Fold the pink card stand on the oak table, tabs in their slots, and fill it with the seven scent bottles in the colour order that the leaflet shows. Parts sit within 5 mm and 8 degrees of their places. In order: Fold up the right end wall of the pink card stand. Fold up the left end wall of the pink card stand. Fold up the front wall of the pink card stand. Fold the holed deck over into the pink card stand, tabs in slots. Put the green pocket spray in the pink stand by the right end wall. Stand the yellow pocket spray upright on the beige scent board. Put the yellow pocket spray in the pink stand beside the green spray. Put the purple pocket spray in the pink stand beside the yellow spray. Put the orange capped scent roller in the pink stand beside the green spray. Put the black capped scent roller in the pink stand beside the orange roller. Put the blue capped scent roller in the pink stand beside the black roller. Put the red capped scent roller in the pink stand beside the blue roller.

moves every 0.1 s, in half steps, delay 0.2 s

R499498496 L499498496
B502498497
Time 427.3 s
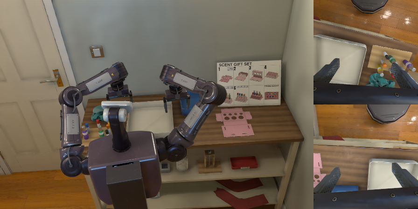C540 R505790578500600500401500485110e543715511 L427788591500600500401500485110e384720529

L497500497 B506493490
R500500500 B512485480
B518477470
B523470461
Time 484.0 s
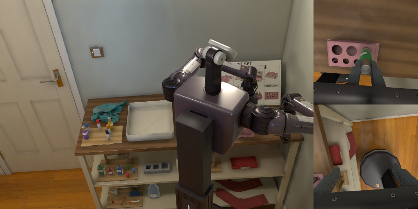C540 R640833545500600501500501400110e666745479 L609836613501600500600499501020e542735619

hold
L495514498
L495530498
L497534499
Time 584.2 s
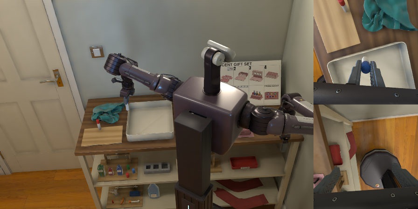C540 R640833546500600501500501400110e665746479 L426818637480598507535500594018e434707572

L503496497
hold
hold
hold
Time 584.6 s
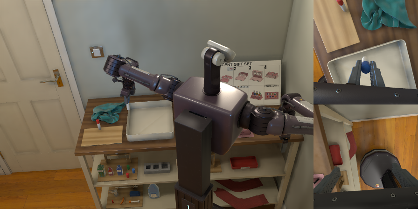C540 R640833546500600500500500400110e665746479 L427817637480598507536500593018e433708570

L527504499500506496500
L556510503502514493500
L581514506502518493500
L599514508501522491500
L609516507502524489500
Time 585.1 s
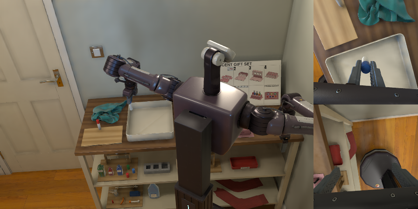C540 R640833546500600501500501400110e665746479 L433819638484598508541499591018e433709571

L610516502502524489500
L609516496503524490500
L609518490503524490500
L611516483505524490500
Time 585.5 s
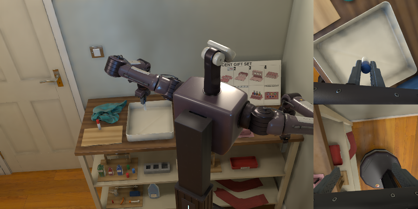C540 R640833546500600500500500400110e665746479 L456822640493599512556494583018e433712576

L609514477505524490500e499534532
L605512472504522492500e502540535
L603510468504522494500
L601510463504522494500
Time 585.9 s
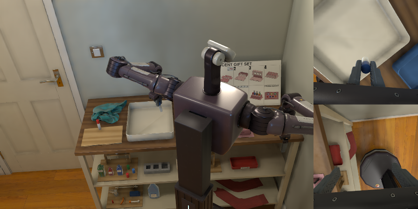C540 R640833546500600500500500400110e665746479 L480826637502599515569488571018e433719583

L599506462505522496500
L594506455504522499500
L591506452504520500500
L590504450505520502500
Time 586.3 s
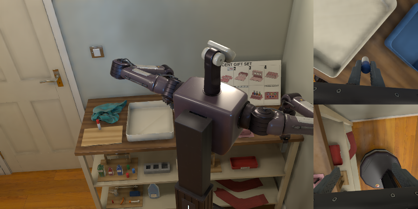C540 R640833546500600501500501400110e665746479 L503829630508598517580483558018e435728593

L588500451503520503500
L573500460503516503500e568580562
L556502467503512503500e565558551
L547502470501510504500e566534546
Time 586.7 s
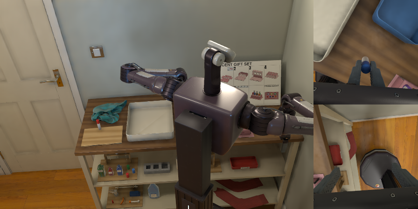C540 R640833546500600501500501400110e665746479 L523830619510598519588482544018e445746607

L546504468501510504500e572508552
L550504467501510504500e588486559
L553502465502512506500e603474560
L557500464502514506500e615470552
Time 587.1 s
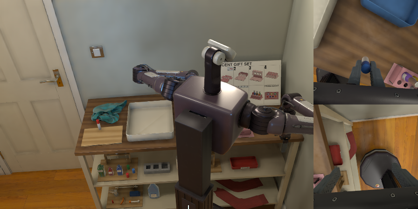C540 R640833546500600501500501400110e665746479 L535830612509598520592484536018e460753618

L570502459500516506500e639468543
Re501500502 L585502454501518508500e664466529
L597500456503520509500e671454514
L601502463502522510500e660446490
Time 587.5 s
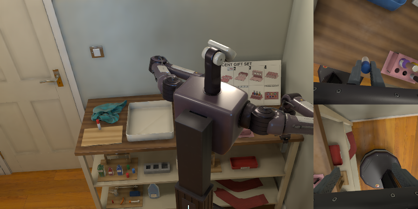C540 R640833546500600500500500400110e665746479 L549831605507598520596488526018e486747630

L599504479501520508500e637440473
L598502494500518506500e611438466
L593510509500518504500e589458463
L586518520500514504500e567486469
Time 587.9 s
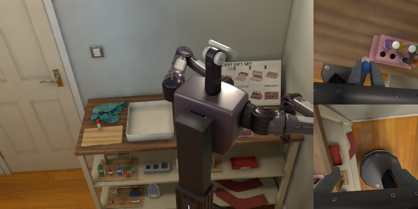C540 R640833545500600501500501400110e665746479 L571832598502598521599495511018e521735629

L566524523499510503500
L544524520500506500500
L521516511
hold
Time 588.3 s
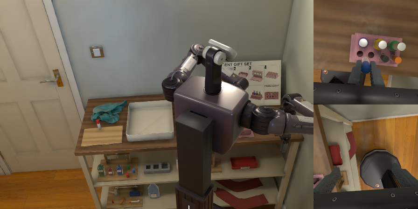C540 R640833545500600501500501400110e665745479 L590836601500598521600500500018e537731622

hold
hold
hold
hold
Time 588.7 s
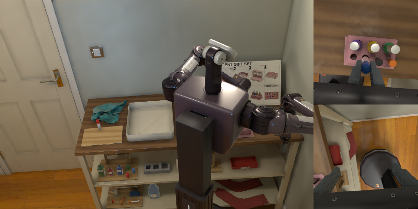C540 R640833545500600501500501400110e665745479 L593838603501598521600499499018e538733621

L496500501
L494500502
L494500502
hold
hold
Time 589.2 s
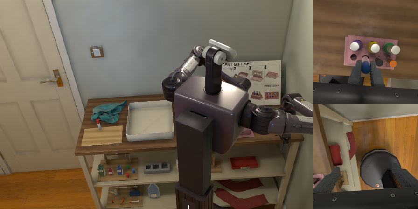C540 R640833545500600501500501400110e665745479 L593838603501598521600499499018e538733621

L498502501
L501508502
L500510500
L497510499
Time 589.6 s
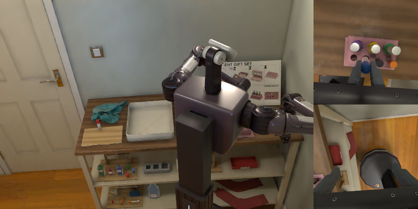C540 R640833545500600501500501400110e665745479 L593839603501598521600499499018e538733621

L498512501
L498514501
L497510499
L497502499
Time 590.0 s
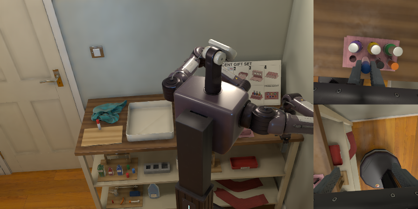C540 R640833545500600501500501400110e665745479 L593842604501598521600499500018e539735621

hold
hold
L496514500
L496530500
L496534500
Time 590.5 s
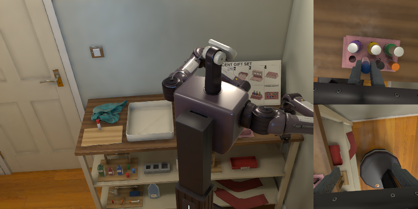C540 R640833545500600501500501400110e665745479 L593843604501598521600499499018e539736621

L497530499
L497520499
L497510499500500500514
L497504499500500500507
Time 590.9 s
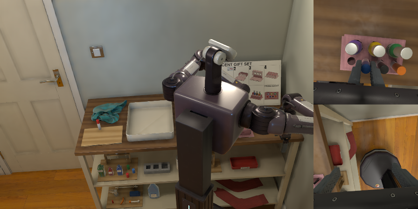C540 R640833545500600501500501400110e665745479 L593850603501598521600499499018e540740620

hold
hold
hold
hold
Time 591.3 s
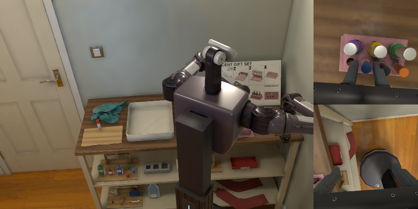C540 R640833545500600501500501400110e665745479 L593851603500598521600500499032e540741620

hold
hold
L498470501500500500503
L494440502500498500507e491462505
L471428508500496500500e471450515
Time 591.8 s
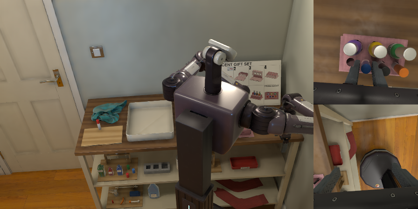C540 R640833545500600501500501400110e665745479 L593851603500598521600500499025e540741620

L444432516499494498508
L418452532499492498500
L398478542499492496509
L392492544500492494500
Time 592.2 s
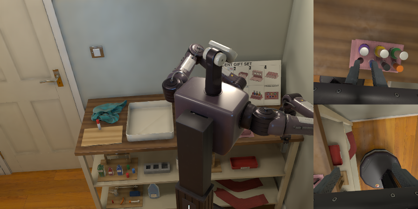C540 R640833545500600501500501400110e665746479 L585836606501598521600498503029e533732624

L396494540500492494500e384488521
L397494540500492494500e376490509
L399494539499492492500e356506497
L396494540499492492504
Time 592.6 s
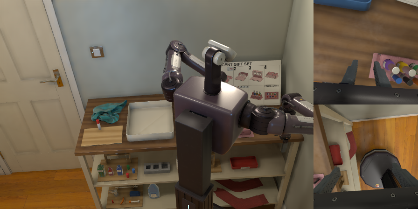C540 R640833546500600501500501400110e665746479 L562834616504598521599494509034e507728631

L392492544500492489500
L392492542500492489500
L395490539499490492500
L399490537499490492500
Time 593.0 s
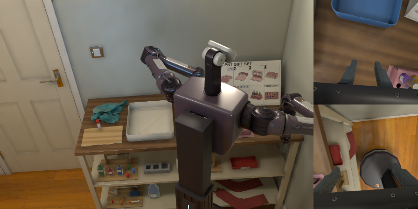C540 R640833546500600501500501400110e665746479 L540833625510597521598486515038e472730626

L398492535499492492500e385552385
L393494533498492494500e410542384
L388498531499492498500e435532392
L391498527500492500500e454528404
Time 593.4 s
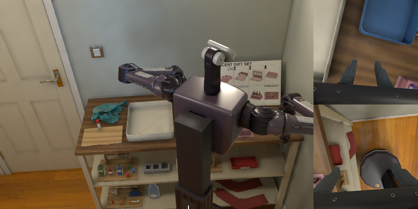C540 R640833546500600501500501400110e665746479 L520831633515597521596481521038e440742603

L394492524500492500500e472522417
L394492520498492501500e478514427
L394496513497490503500e484510440
L390498508498490507500e490506448
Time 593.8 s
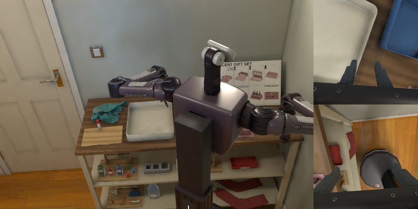C540 R640833546500600501500501400110e665746479 L493830640515597520594479527038e429748580

L387498505499492509500e490488457
L386498502499492509500e493476462
L387496499500492511500e495480468
L385498495500492513500e497488469
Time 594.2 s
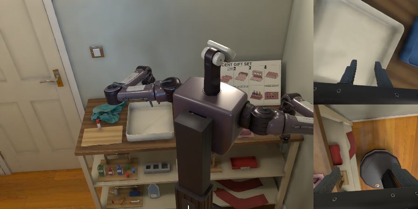C540 R640833546500600500500500400110e665746479 L468829642509598520593484534038e426748567

L385500489499492513500e498492471
L387498488500490511500e499490473
L389498488500490511500e499492479
L390496485500492511500e499490479
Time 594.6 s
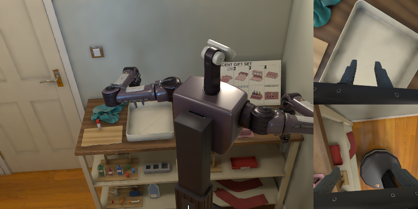C540 R640833546500600501500501400110e665745480 L443829641500598519592492540038e425745559

L391498481501492508500e500492483
L390496479500492506500e501492485
L392496480500492504500e500490494
L393498482501492502500e500490504
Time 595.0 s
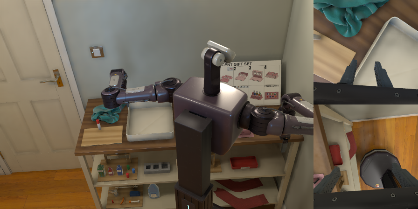C540 R640833546500600501500501400110e665746479 L418829638492598518589498546038e425743554

L389498483501492502500e500496511
L391498482501492502500e499496520
L395502481501492502500
L406516483501492502500
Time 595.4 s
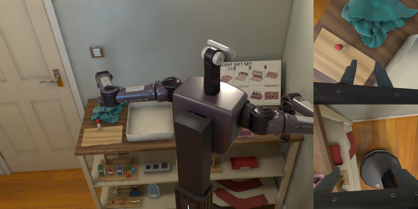C540 R640833546500600500500500400110e665746480 L394829634490598518586499551038e425741554

L424538485501492502500
L458548490
L487548494
L500528496
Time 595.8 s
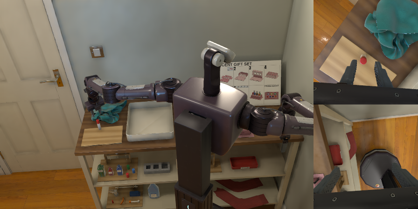C540 R640833546500600501500501400110e666746479 L375835631489598517583500556038e425742562

L501506497500498500500
L500498496
hold
hold
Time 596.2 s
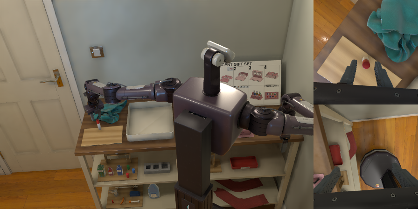C540 R640833546500600501500501400110e665746479 L374840631489598517583500556038e425745564

hold
L503498497
L504498494
hold
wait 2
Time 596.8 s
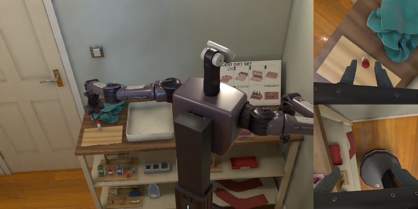C540 R640833546500600500500500400110e665746479 L375840630489598517583500556038e425745564

L504510499
L506520500500500500497
L506528498500500500507
L503532497500500500490
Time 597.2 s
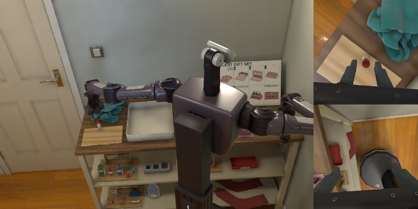C540 R640833546500600500500500400110e666746479 L375841630489598517583500556038e425745564

L500528496
L501520497503500501496e503518501
L503510497
L500502496500500500500
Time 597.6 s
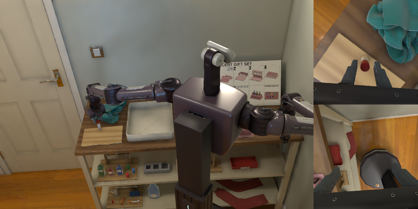C540 R640833546500600500500500400110e666746479 L376848630489598517583500556035e426748566

hold
L502498499500500500484
hold
hold
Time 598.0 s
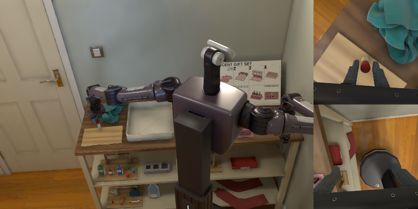C540 R640833546500600501500501400110e665746480 L376850630488598517583500556029e426750566

hold
hold
hold
hold
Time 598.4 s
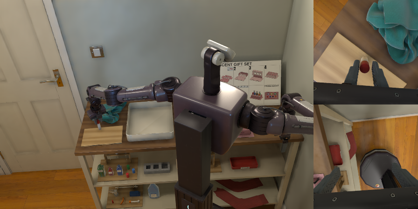C540 R640833546500600500500500400110e665746480 L376850630488598517583500556020e426750566

hold
L503470497500502500492
L510442498500504500500
L537430501500506500500
L567432507500508500500e498476454
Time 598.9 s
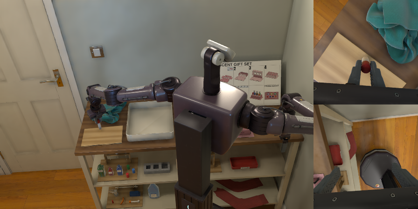C540 R640833546500600500500500400110e665746480 L376847630488598517583500556018e426748565

L591452509500508500500
L605476513499508498500
L610486515499510498500
L606488516500510500500e500504489
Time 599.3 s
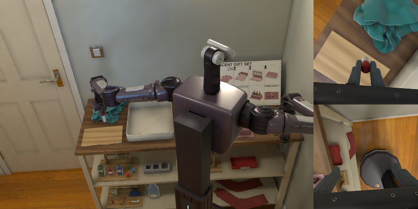C540 R640833546500600501500501400110e665745480 L386835632489598518585500552018e425743555

L606486516501510497500e500508496
L607484514501510497500e500506506
L609482513500510496500e500504513
L612482514500508494500e499506522
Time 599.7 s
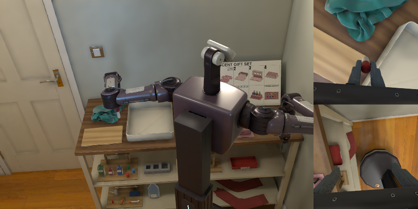C540 R640833546500600500500500400110e665746480 L413831636491598519589500545018e425743552

L612486514499508492500
L612490510499510492500e498486535
L613488505501510491500
L614488497502510489500
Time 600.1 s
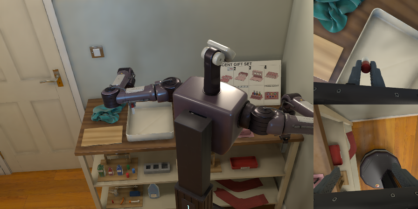C540 R640833545500600500500500400110e665746480 L437828640496598519592497539018e425744556

L614490492501510487500
L613494488500508489500e502508535
L611494483500508489500e505510537
L608490480503510490500e507506536
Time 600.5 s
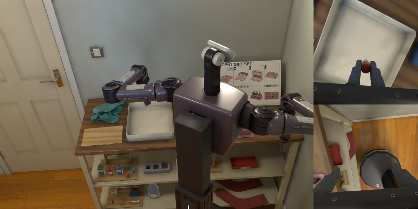C540 R640833546500600500500500400110e666746479 L463826640505598520594489532018e425742563

L607492471501510491500e506504540
L605496468502508493500e510500552
L605502461502508495500e516498562
L606504457502508495500e522494573
